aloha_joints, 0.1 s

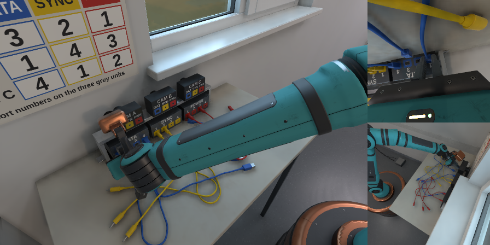R joints -63 19 104 108 -36 -82, 565 702 28, 76 25 -60, -31 95 0, 14. Camera 130 655 506, 70 -26 -66, -37 -93 -3
[-1.094, 0.337, 1.809, 1.891, -0.634, -1.428, 0.13]

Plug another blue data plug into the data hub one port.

[-1.095, 0.337, 1.810, 1.893, -0.634, -1.428, 0.26]
